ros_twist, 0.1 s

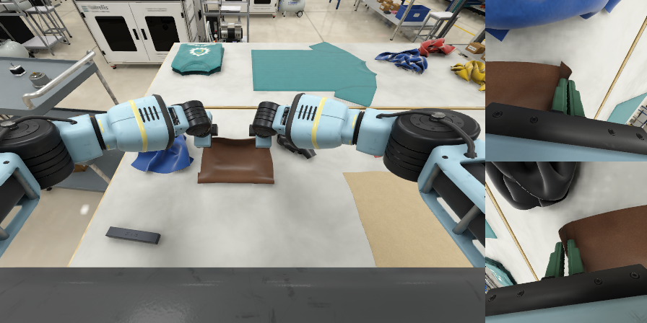R 664 -67 860, 53 0 -85, -85 2 -53, 8. L 665 125 862, 53 -1 -85, 85 -1 53, 2. Base. Head 0 52. Camera 161 0 1360, 62 0 -79, 0 -100 0

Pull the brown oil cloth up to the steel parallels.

right_twist: {linear: {x: 0.005, y: -0.005, z: -0.011}, angular: {x: 0.00, y: 0.00, z: 0.00}}
right_gripper: {position: 0.007}
left_twist: {linear: {x: 0.010, y: -0.001, z: -0.005}, angular: {x: 0.00, y: 0.00, z: 0.00}}
left_gripper: {position: 0.001}
cmd_vel: {linear: {x: 0.000, y: 0.000}, angular: {z: 0.00}}
head: {pan: 0.00, tilt: 0.00}
